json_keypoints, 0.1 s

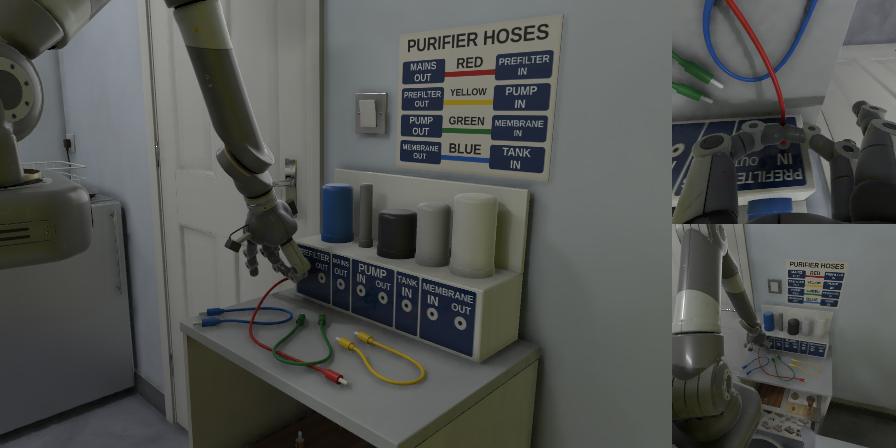R 575 177 61, 39 11 -92, -8 99 8, 0, tips 0 -12 156, 30 97 175, 0 6 159, -30 97 175. Camera 40 -728 394, 57 79 -21, 81 -59 0
{"arm": {"points": [529.0, 163.2, 170.8, 576.3, 166.6, 60.2, 574.6, 186.4, 61.9], "thumb": [0.0, -11.6, 156.2], "index": [30.3, 97.2, 174.9], "middle": [0.0, 6.1, 158.5], "ring": [-30.3, 97.1, 174.9]}}

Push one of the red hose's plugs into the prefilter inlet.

{"arm": {"points": [542.4, 165.6, 170.5, 590.4, 169.5, 60.1, 588.7, 189.3, 61.9], "thumb": [0.0, -7.0, 154.8], "index": [30.3, 95.8, 175.6], "middle": [0.0, -2.3, 154.5], "ring": [-30.3, 95.7, 175.6]}}
